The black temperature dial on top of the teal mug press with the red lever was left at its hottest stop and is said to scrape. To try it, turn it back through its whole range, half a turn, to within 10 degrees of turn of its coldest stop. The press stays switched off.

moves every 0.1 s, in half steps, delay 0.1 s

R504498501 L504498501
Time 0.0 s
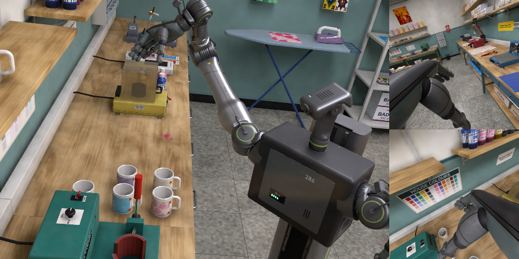C529 R473630599466573440426519565114t518487647i525624648m505625649r485625645l467623622e527645672 L638681416467590472487525596114t518513647i525376648m505376649r485375645l467377622e734619477

Rm500498500
Ri497500500m500477498r500488501l500497501
Ri495500500m500448482r500451492l502474508 L502500501
Ri494500499m502435454r502430465l507437495
Rm503453449r503440437l509428462
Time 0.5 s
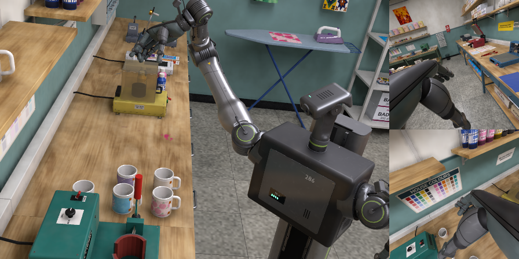C529 R474630599466573440426519565099t518487647i521623648m504585640r485592643l468607628e527645672 L638681416467590472487525596114t518513647i525376648m505376649r485375645l467377622e734619477

Rm502480463r503472444l505454445
Rm501495485l502486455
Rm500498492l500502483
Ri499501500m500500495r500500498l501501493
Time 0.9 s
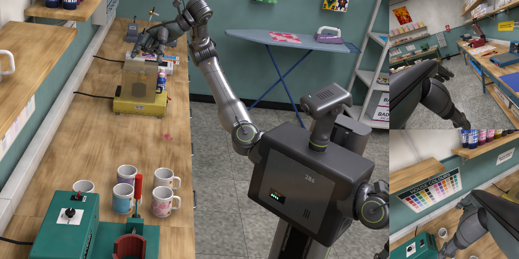C529 R474630599466573440426519565081t518487647i519619649m507552593r488548580l474546575e527645672 L638681416467590472487525596114t518513647i525376648m505376649r485375645l467377622e733618477

R495508496498504499500t500503501i499498500m500500496r500500499l501500497
R482522490494512494500t500507501i500494500
R465544479489522488500t500510501i500491500
R449568471483532481500t500511500i500490499
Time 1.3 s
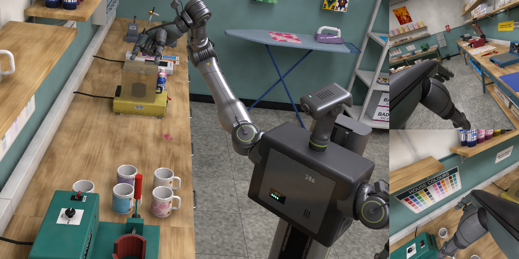C529 R472633598466572440429522567073t518492648i518614650m507552589r488548579l475546571e525646672 L638681417467590472487525596114t518513647i525376648m505376649r485375645l467377622e733618477

R436590465478542478500t500511500i500490500
R429608460473550474500t500511500i500490500
R432620459468554472500t500511500i500490500
R439624457464558468500t500511500i500496500e401576455
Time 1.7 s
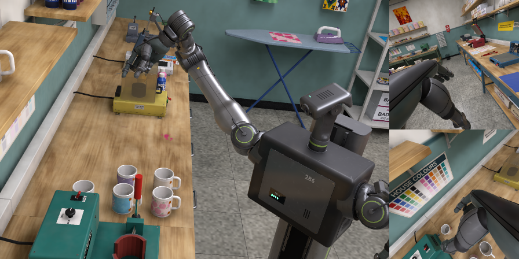C529 R460648591460569440452540578053t518506648i518601649m507552589r488548579l475546571e514651667 L638681416467590472487525596114t518513647i525376648m505376649r485375645l467377622e733618477

R451614458464554470500t500509500i500496500e416574460
R466598465468550472500t500503500i500497500e455544476
R480580472471542475500t500503500e491512495
R487570476471540475500t500508499i500491499m500500499r500500498l500500499e509492505
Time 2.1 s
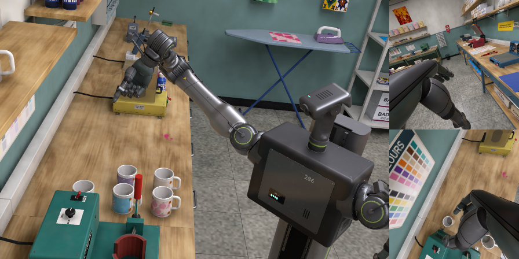C529 R451667584453564439485562577041t518515648i518596649m507552589r488548579l475546571e500662660 L638681416467590472487525596114t518513647i525376648m505376649r485375645l467377622e734619477

R490568475469538472500t500501500i500499500m500501500r500500499l500500499e485516495
R491566471468540470500r500500501l501500500e462548482
R490570463464544464500t500497500r500500501l500500501
R491574454461550459500
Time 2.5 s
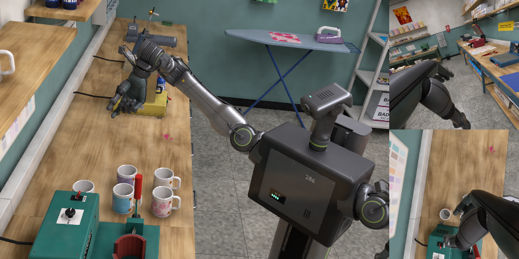C529 R448679579448561440514575564038t518517648i518594649m507552588r488548579l475546571e498665660 L638681417467590472487525596114t518513647i525376648m505376649r485375645l467377622e734619477

R496574446457556453500m500499500
R498568440456560451500
R499560436457562447500
R499552432460562446500
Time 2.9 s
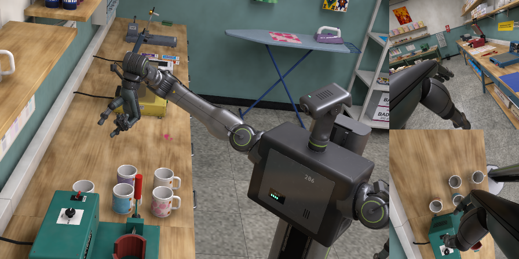C529 R446692570445561443552579533038t518517648i518594649m507552589r488548579l474546571e489679654 L638681417467590472487525596114t518513647i525376648m505376649r485375645l467377622e734618477

R497544425460562444500
R495540418463562443500
R489534409467562444500
R484530401469564443500
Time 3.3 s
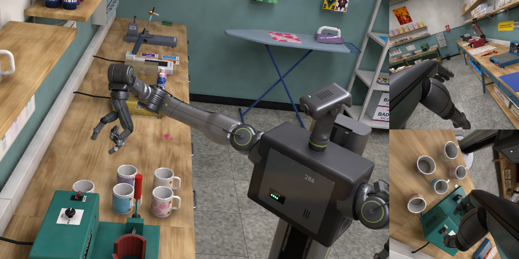C529 R445700557446567449581559492038t518517648i518594649m507552588r488548579l474546571e481693644 L638681417467590472487525596114t518513647i525376648m505376649r485375645l467377622e734619477

R479526391472564446500
R475524379478566448500
R472522367483566452500
R474520357485564457500
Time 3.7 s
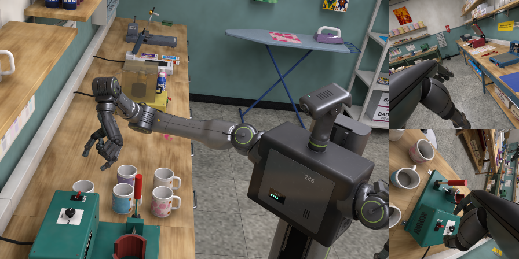C529 R441706538452577458584527452038t518517648i518594649m507551588r488548579l474546571e473708626 L638681417467590472487525596114t518513647i525376648m505376649r485375645l467377622e734618477

R478516359490560463500
R486510372493552472500
R493504394495544479500
R499500419496534486500
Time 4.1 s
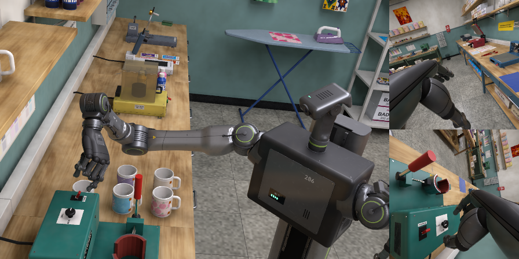C529 R437709515458586470566506425038t518517648i518594649m507551588r488548579l474546571e470718600 L638681416467590472487525596114t518513647i525376648m505376649r485375645l467377622e734619477

R500498445499522491500
hold
hold
R500498500497502501500
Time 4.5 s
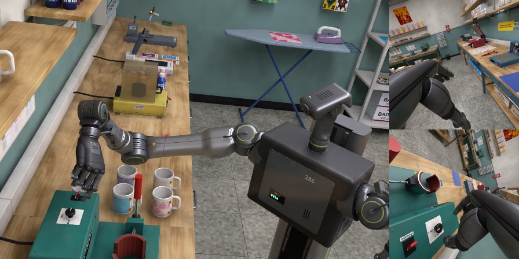C529 R437710506460588475557502418038t518517648i518594649m507551588r488548579l474546571e470720587 L638681416467590472487525596114t518513647i525376648m505376649r485375645l467377622e734619477

R501498503
hold
R501498503500500500500t500501500i500499500
R495504496503502492500t500505500i500495500
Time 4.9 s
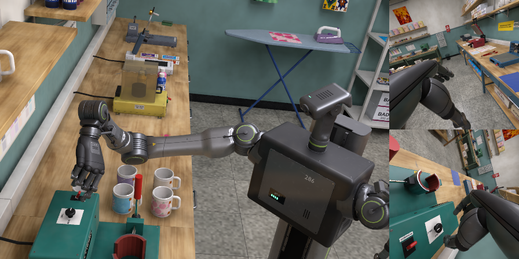C529 R437710506460588474556501417038t518517648i518594649m507551588r488548579l474546571e470720588 L638681416467590472487525596114t518513647i525376648m505376649r485375645l467377622e734619477

R486512491505504485500
R477524486509506475500i500495500
R474532483511508470500t500499500i500499500
R474538483512510466500t500506499i501492499m500500499r500500499l501500499
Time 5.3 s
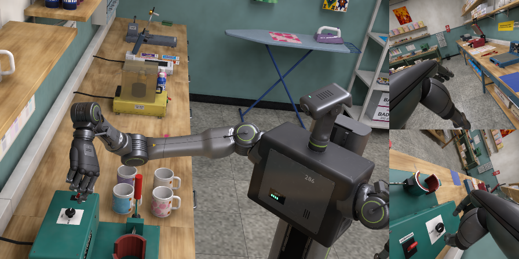C529 R435713504468592478554499416031t518521648i518589649m507551588r488548579l474546571e470719584 L638681416467590472487525596114t518513647i525376648m505376649r485375645l467377622e734619477

R477540486512512466500t500499500i500499500m500501500r500500499l501500500 L504498501
R482542490512510466500t499500500r500501500
R487542493511510470500t499500501m500500501r500500501
R491540495508508477500
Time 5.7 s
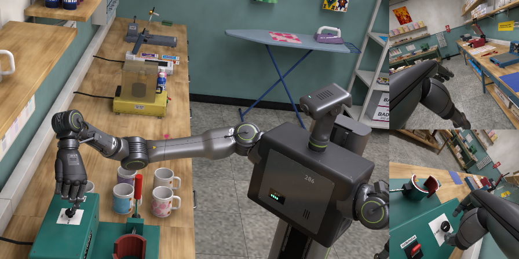C529 R431721502488598486548494413030t518522648i518588649m507552588r488548578l475546571e471717576 L638681416467590472487525596114t518513647i525376648m505376649r485375645l467377622e734619477

R495534496507506486500t500502500
R498526499
R500520500
R502512501500500500500
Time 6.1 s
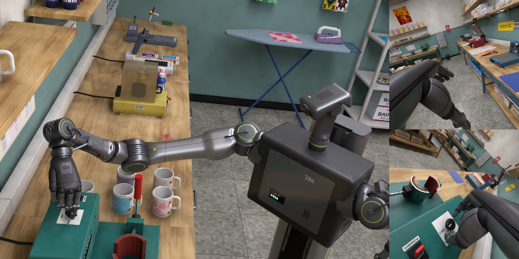C529 R430727502496599490545493411028t518524648i518588649m507552589r488548579l475546571e471718572 L638681416467590472487525596114t518513647i525376648m505376649r485375645l467377622e734619477

hold
R502500501
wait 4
R503496503
hold
hold
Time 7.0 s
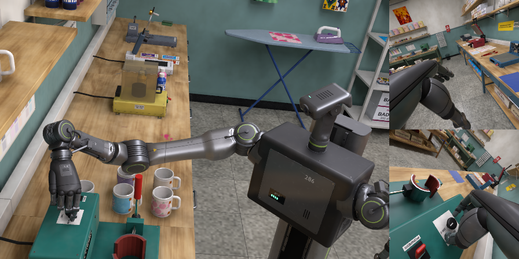C529 R430728501496599490545493411028t518524648i518588649m507552589r488548579l475546571e472719573 L638681416467590472487525596114t518513647i525376648m505376649r485375645l467377622e734619477

R504496501
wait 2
Rt500502500i499497500
Rt500504500i499495500
hold
Rt500504500i500494500
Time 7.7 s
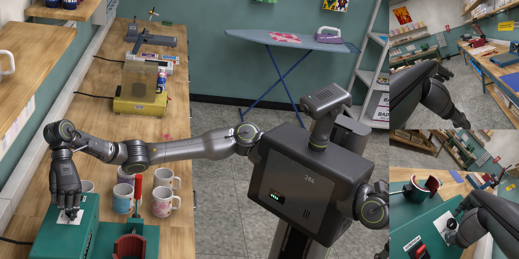C529 R431728502496599490545493411025t518525648i518586649m507551589r488548579l475546571e472719573 L638681416467590472487525596114t518513647i525376648m505376649r485375645l467377622e734619477

Rt500504500i500494500
Ri500494500
Rt500504500i500494500
Rt500504500i500494500
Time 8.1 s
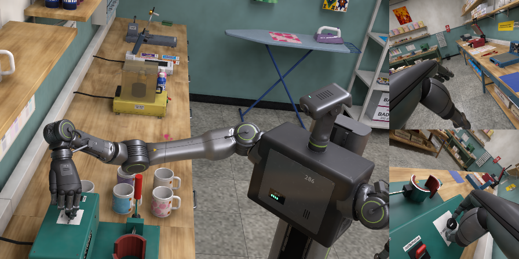C529 R431728502496599490545493411018t518530648i518580650m507551589r488548579l475546571e472719573 L638681416467590472487525596114t518513647i525376648m505376649r485375645l467377622e734619477

Rt500504500i500499499
Rt500501500i500496499
Rt500505499i501492498m500500498r500500498l500500498
Rt501508498i502488497m500500496r500500496l500500497
Rt501510497i502487496l501500497
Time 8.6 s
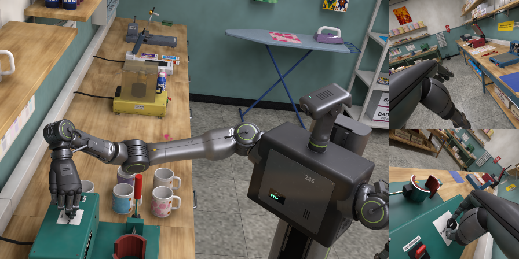C529 R431728501496599490545493411014t518532648i518577650m507552588r488548578l475546570e472719573 L638681416467590472487525596114t518513647i525376648m505376649r485375645l467377622e734619477

Ri502487497m500500496r500500496l501501497
Rt501510498m500500496r500500497l501501497
Rm500500496r500500497l501501497
Rm500500496r500500497l500500497
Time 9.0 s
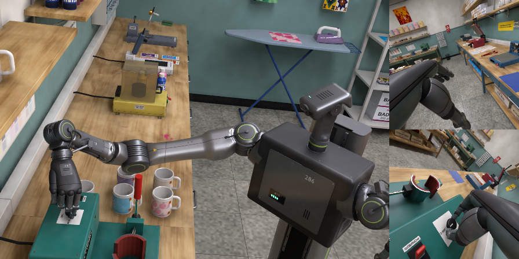C529 R431728501496599490545493411014t518533648i518576650m508552583r488548573l475547566e472719573 L638681416467590472487525596114t518513647i525376648m505376649r485375645l467377622e734619477

hold
Rm500500496r500501497l500500497
hold
Rm500500497r500501497l500501498
